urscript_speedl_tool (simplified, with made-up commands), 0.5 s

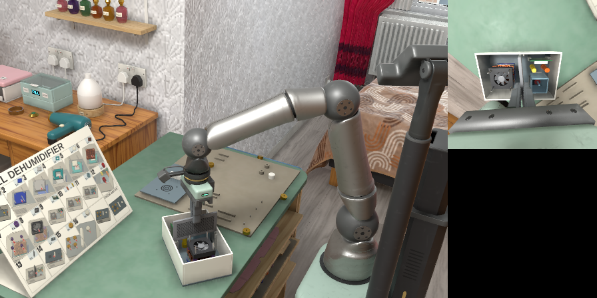R -39 792 1079, 0 100 0, -42 0 91, 5. Base. Camera 921, 2 47 88, 100 -5 0

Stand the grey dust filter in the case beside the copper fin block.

speedl(in_tool([0.001, -0.001, 0.017, 0.00, -0.02, 0.12]), a=5)
rq_move(255)
set_base([0.000, 0.000, 0.000])
